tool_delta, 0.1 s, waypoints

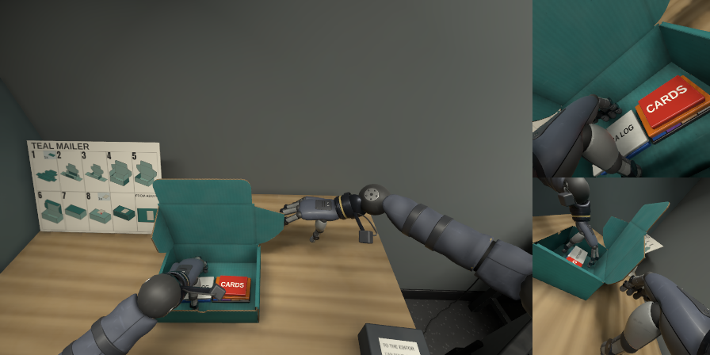R 83 543 419, -37 93 7, -91 -38 17, 88, tips 15 -5 124, 21 98 125, 4 99 125, -12 98 122, -27 98 106. L -180 645 313, 0 100 2, -1 2 -100, 88, tips 15 5 125, 21 -98 125, 4 -98 125, -12 -99 122, -28 -99 105. Base. Camera 1521, 0 64 77, 100 0 0

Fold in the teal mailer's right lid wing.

R503510506500499501499t500500500i500500500r500500500l500501500 L499502512498500500501t503497501m500494501r500500500l500500500 B500500500
